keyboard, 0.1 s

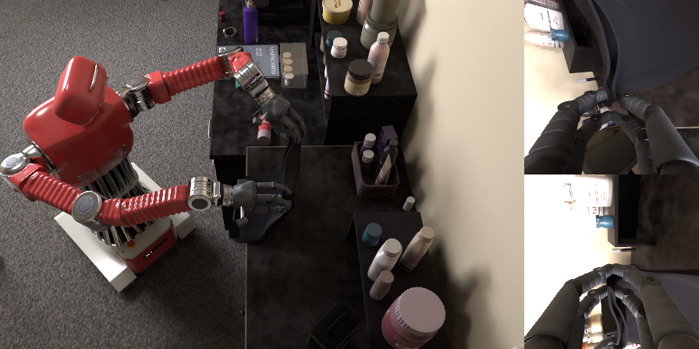R 60 1086 648, 98 18 2, -18 98 0, 0, tips 18 -3 147, 18 7 148, -18 6 148, -18 -10 148. L 106 1097 882, 63 61 -49, -48 79 38, 1, tips 19 7 147, 18 -11 147, -18 -5 147, -18 4 147. Camera 1300, 0 83 56, 100 0 0

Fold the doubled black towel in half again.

R> r1 L> d2 r1 x1
